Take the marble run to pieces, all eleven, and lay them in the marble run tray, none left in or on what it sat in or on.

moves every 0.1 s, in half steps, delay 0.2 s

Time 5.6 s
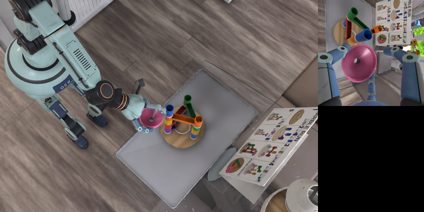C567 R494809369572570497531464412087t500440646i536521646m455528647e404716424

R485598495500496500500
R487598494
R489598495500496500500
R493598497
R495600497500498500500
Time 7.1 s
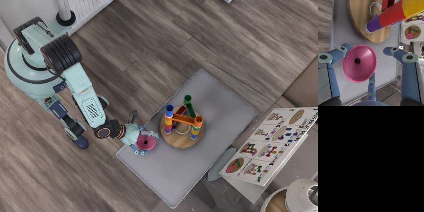C567 R489865366571570501536464414088t500439646i536521646m454530647e422743398

Rt500490500m486506500
Rt500498500m491503500
hold
hold
hold
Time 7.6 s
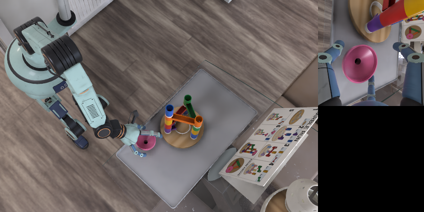C567 R489865366571570501536464414123t500428647i558533647m440535647e422743398

R502474501
R504448497t500509500i496498500m504497500
R511424496t500515500i491495500m510494500
R520406494500502500500t500513500i491495500
R529400496500504500500i491495500m510494500
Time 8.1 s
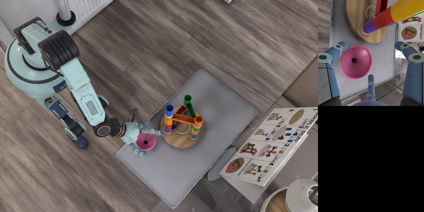C567 R490855366571570501536464414112t500438647i556532647m444533647e419737402

R533400500500506500500i491495500m510494500
R536402504500506500500t500502500i490494500m510494500
R540402508500504500500t500504500i490494500m510494500
R539406516500504500500t500507500i490494500m510494500
R539406525500506500500t500508500i490494500m510495500
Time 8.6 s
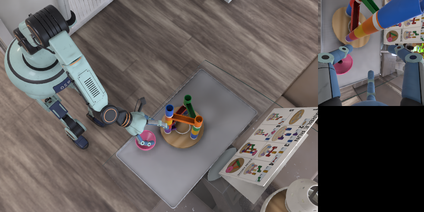C567 R499828366571570497532464412084t500446647i542524647m458524647e413724415

R534412540500506500500t500511500i495497500m505498500
R529416551500504500500t500512500i496498500m504498500
R522432552500504500500t500503500i495497499m505497499
R515452544t500504500i498499500m502499500
R508474526502502501500t500503499i496497499m504497499
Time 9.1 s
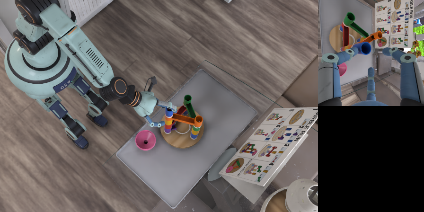C567 R507805377571570494528464411061t500460647i533519647m468519647e406716429

Rt500507499i494496499m506496499
R500500500t500502500i501501500m499500500
hold
R502504501
R512528497i502501500
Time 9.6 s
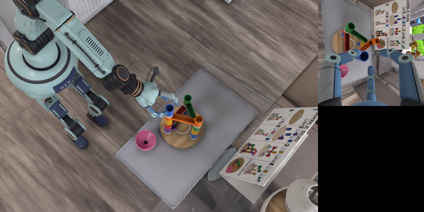C567 R508802380570571493527464411054t500464646i530517646m471517646e404714431

R522550495t500506500i495497500m505497500
R518546495t500512500i490494500m510494500
R507528499t500512500i490494500m510494500
R499512502t500505500i496497500m504498500
R499504502t500504499i494497498m505497498
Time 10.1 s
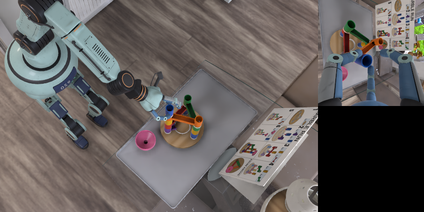C567 R511811380570571494527465411039t500473647i524514647m476514647e410718427

Ri495497498m505497498
R501500498t500505498i494497498m506496498
R500492500i497498499
R500484500m504496499
R500472500t500504499m503495499
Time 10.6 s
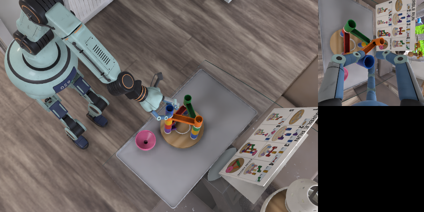C567 R511811380570571494527465411030t500475646i518510645m480513646e410718427

R500464500
R500476500
R500492500
hold
hold
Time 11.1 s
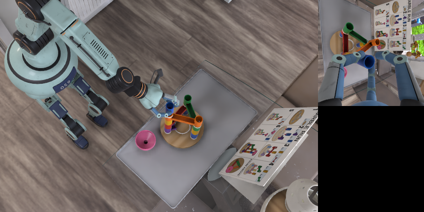C567 R511805380570571493527465411030t500475646i517510645m479513647e407716429

R512500479501498498500
R527504455m503494498
R541526435500496500500
R547546429
R547562429498496499500
R542570434498496499500
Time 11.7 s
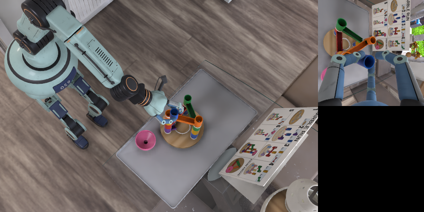C567 R518808370571571496529465411030t500475646i517510645m479513647e416724420

R540576439501496498500
R539580441499496497500
R537584444498496499500
R535588450498496499500
R530590454499496497500
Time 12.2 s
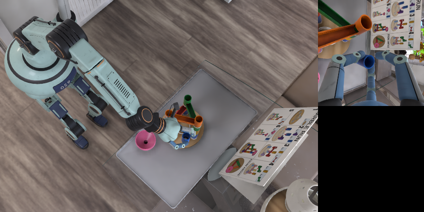C567 R529828353571570499533465413030t500475646i517510645m479513647e430745404

R527594457
R521596464498498499500
R517596473500498500500
R512582484
R506564492
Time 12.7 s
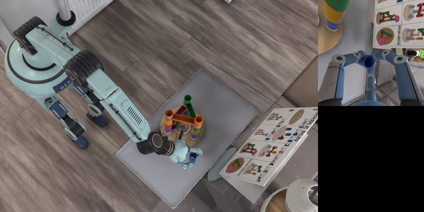C567 R537853342571571501536465414030t500475646i517510645m479513647e438770394

R504540497
R502524501498500499500t500503499m503496498
R502512501t500501500m501499500
R500508500t500499500i501501500m499501500
Rt500497500i503502500m497502500
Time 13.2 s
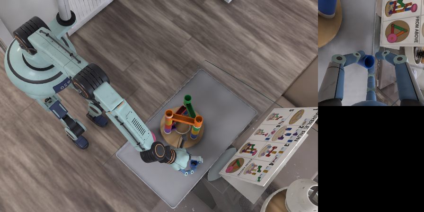C567 R538866340571570501537464414030t500475646i517510645m479513646e440778392

Rt500495500i505503500m495502500
Rt500487500i512507501m489505500
Rt500490500i511506502m491504500
Rt500494500i509505502m494503500
Ri505503501
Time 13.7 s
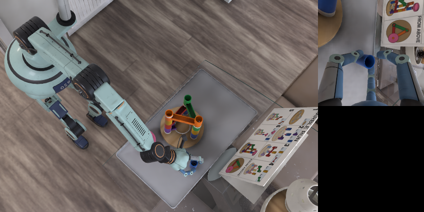C567 R538867340571570501536464414047t500466647i524514645m472517647e440779392

R500496500
R499474502
R497448505
R496420514500502500500
R492404523
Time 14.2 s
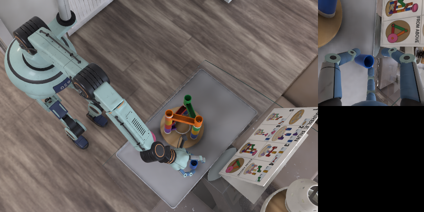C567 R538863341571570501536464414057t500463647i531518647m468518647e439774393

R486396531500504500500
R482394538502506501500
R481402544502506501500
R479406550499504502500
R476412561501504503500
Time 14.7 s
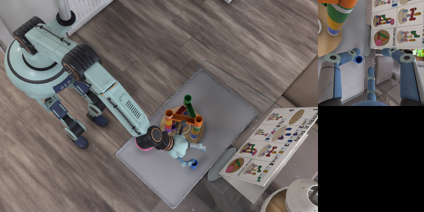C567 R535837348572570498533464413057t500463647i532518646m468518647e433749402

R471422571502506501500
R466438581502506501500
R464458587501504503500
R467482580499504502500
R473502562500504500500
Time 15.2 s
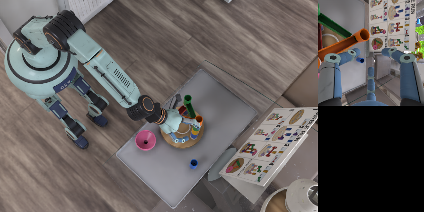C567 R526816367571570494528464411057t500463647i532518646m468518647e421728418

R486508535502502501500
hold
R500502500
hold
R500504500
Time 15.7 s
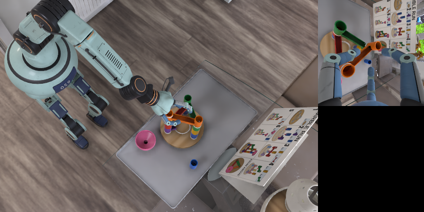C567 R521816377571570493526464410057t500463647i532518646m468518647e418723423

R507520499
R514538498
R518554500
R513562500t500506500i495497500m505497500
R507546499t500512500i490494500m510494500
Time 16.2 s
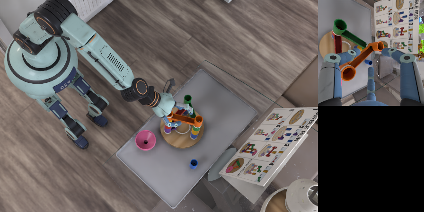C567 R523821377570571493526465410057t500463647i532518646m468518647e422727421

R503526499t500512500i490494500m510494500
Rt500512500i490494500m511494500
Rt500511500i490494500m511494500
R500500500t500503499i496498499m504497499
Rt500504498i494497497m506496497
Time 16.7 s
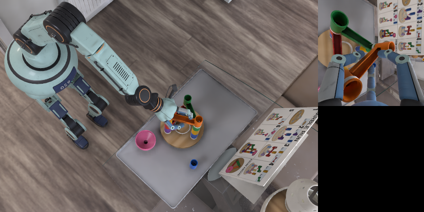C567 R525830377571571493526465410031t500477647i521512647m479512647e425730419

hold
Rt500507498i494497498m507496497
R500494500
R500484500m506494498
R500472500i499499500
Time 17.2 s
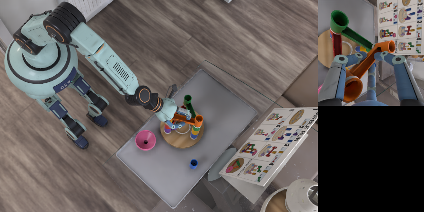C567 R525830377571571493526465410021t500480646i513508644m483512646e425730419

R500464500m505492497
R500474500
hold
hold
hold
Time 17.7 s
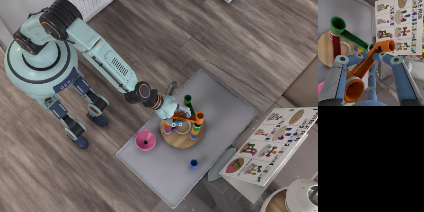C567 R525824377571571493526465410019t500481646i511506644m483512647e423728421

R490498478500504500500
R480500453500508500500
R471516434500512500500
R466536422500514500500
R466552422500516500500
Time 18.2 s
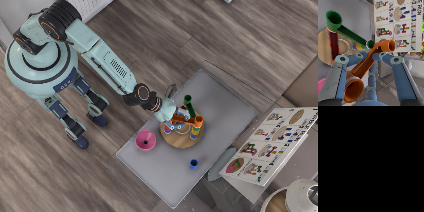C567 R522824370570570490523465409019t500481646i511506644m483512647e422729418

R469556426500516500500m504491497
R470560428500516500500
R469564430498516499500
R471568431498518499500
R474568433500518500500
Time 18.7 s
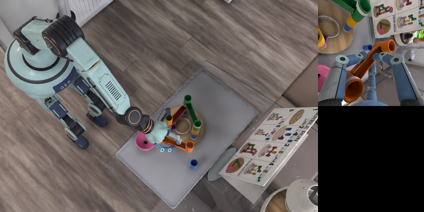C567 R514839350568571481510465407020t500480647i511506644m483512647e425738406

R473570434499516502500
R473570439497516501500
R474572442498514499500
R477574445500510500500
R483566457500506500500
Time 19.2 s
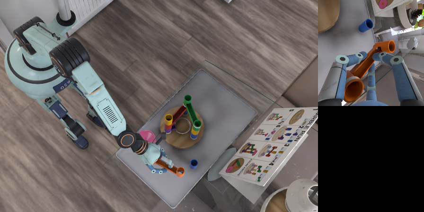C567 R507858332564571470496465407020t500480647i511506644m482512647e428752395

R489550473
R495534487
R500522496t500505498m504494498
R503510499t500502499m501498499
R502504501t500499500i501501500m499500500
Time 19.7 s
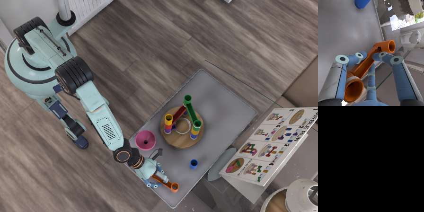C567 R503872323563571468492465407020t500480647i511506644m482512647e429763389

Rt500497500i503502500m497501500
Rt500494500i505503500m496502500
R500502500t500482500i517510502m485507499
Rt500485500i517510502m485507499
Ri515508502m490504500
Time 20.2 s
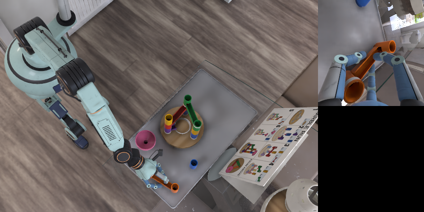C567 R504873323563571468492465407028t500476647i514508644m479514647e429764389

Rt500497500m497501500
R500496500i504502501
R499476502
R497452507
R493428525500494500500
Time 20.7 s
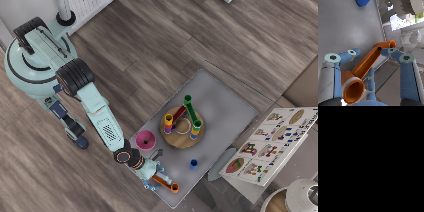C567 R504872323563571468492465407058t500463647i531518646m468519647e429762389

R490418546500490500500
R489414561500486500500
R489422570500484500500
R489426575502484501500
R490430577502484501500
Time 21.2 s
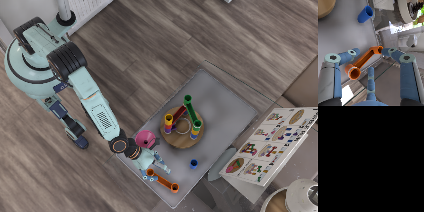C567 R501852334566570472499464407058t500463647i532518647m468519647e423743399

R493434581502484501500
R498436585500482500500
R504442586500482500500
R509448588502484501500
R520460593502484501500
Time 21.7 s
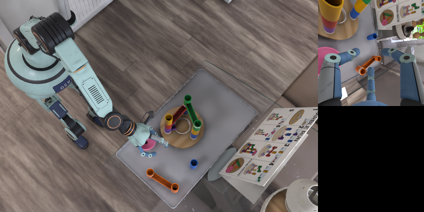C567 R499834355569570482513464408058t500463647i532518647m468519647e415726414

R528474591502482501500
R536490574502484501500
R537504553500488500500
R525508527
hold
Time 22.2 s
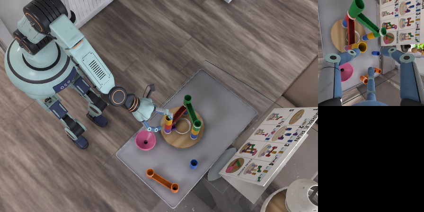C567 R506826378571570492526464410058t500463647i532518647m468519647e414721423

hold
hold
R513526500
R526550497t500506500i495497500m505497500
R521548497t500512500i489494500m510494500
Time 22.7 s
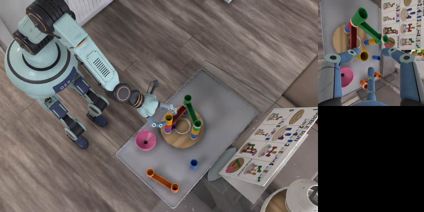C567 R508827380571570493527464411058t500463647i532518647m468519647e416723422

R508530497t500513500m510494500
R500512500t500508500i493496500
Rt500504498i495497498m506497498
Rt500504498i494497498m506496498
Rt500506498i494497498m506495498
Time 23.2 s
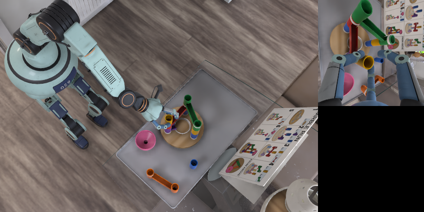C567 R511836380571570493527464411035t500475647i522512647m477514647e421727419

R500494500
R500484500t500505499
R500472500
R501466498
R501476498
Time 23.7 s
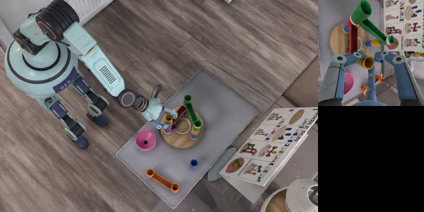C567 R511834380571570493527464411029t500476646i516509645m479514647e419726420

R498492499
hold
R500500500
R502500496m504494498
R503498479
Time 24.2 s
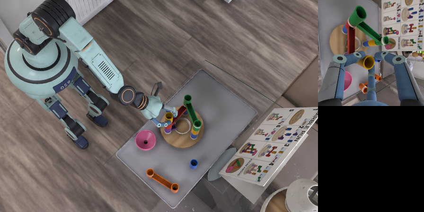C567 R511830380571570493527464411029t500476646i515509645m479514647e418724421

R507498457501502498500
R511518439501504498500
R513540431500504500500
R510556432500504500500
R509564438500504500500
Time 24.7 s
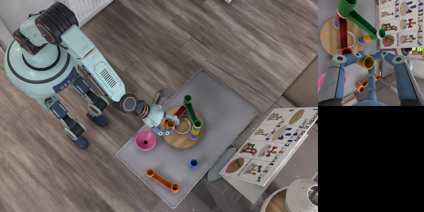C567 R514834367571570492525465410029t500476646i515509645m479514647e422730414

R509570443500504500500
R509572449498504499500m504493498
R505576456498506499500
R504578462
R505566476
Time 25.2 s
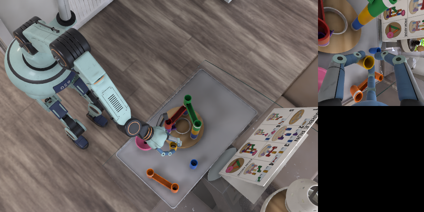C567 R516853353570570490522465409029t500476646i515509645m479513647e429747402

R503552488
R502536496
R500522500500502500500t500503499m503495498
R500510500t500501500m501498500
R500506500t500499500i501501500m499501500
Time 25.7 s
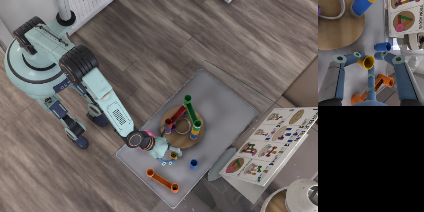C567 R517866349570570489521465409029t500476646i515509645m478513647e433756397

Rt500497500i503502500m497502500
Rt500495500i505503500m495502500
Rt500486499i514508501m488506499
Rt500489500i513507502m491504500
Rt500493500i511506502m494503500
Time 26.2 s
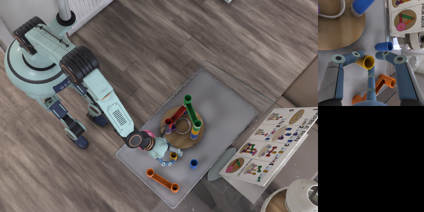C567 R517867349570570489521465409040t500470647i520512645m474516647e433757397

Ri506503501
R500496500
R500480500499504502500
R499460502499508502500
R502438510500518504500
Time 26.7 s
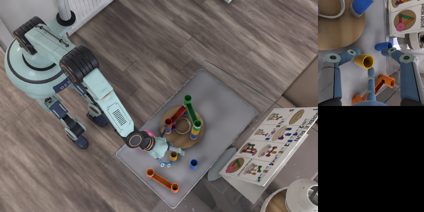C567 R517865349570570488520464409058t500463647i531518647m468519647e433756398

R505426513501528507500
R510420522499534506500
R513422528497534505500
R515424538498534504500
R519426549500536500500
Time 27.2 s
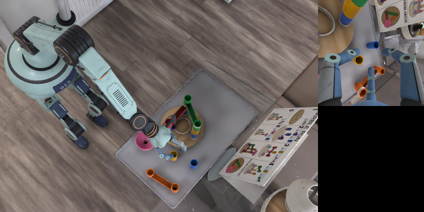C567 R518846353562573471499464407058t500463647i532518647m468519647e430740410

R524434562499536497500
R529442571499534497500
R534454578497532496500
R537468586500532496500
R540484589500532496500
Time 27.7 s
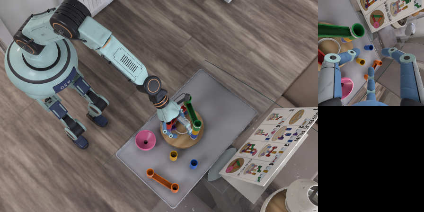C567 R525829369551572453469464412058t500463647i532518647m468519647e430730426

R538500584499532497500
R532510568498528499500
R525510551500522500500
R513506528500512500500
R504504511
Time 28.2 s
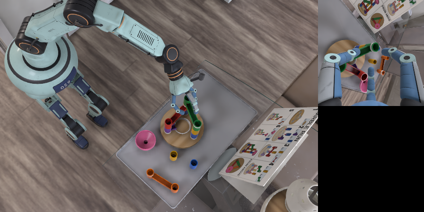C567 R533828389538571440445465424058t500463647i532518647m468519647e438734437

hold
hold
R503518493
R506536487
R507554486
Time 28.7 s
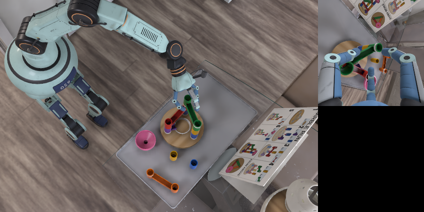C567 R533830390537570439444465425058t500463647i532518647m468519647e440736438

R507560490t500506500i495497500m505497500
R504546495t500512500i490494500m511494500
R501526498t500512500i490494500m511494500
Rt500512500i489494500m511493500
R500502500t500511500i490494500m511494500
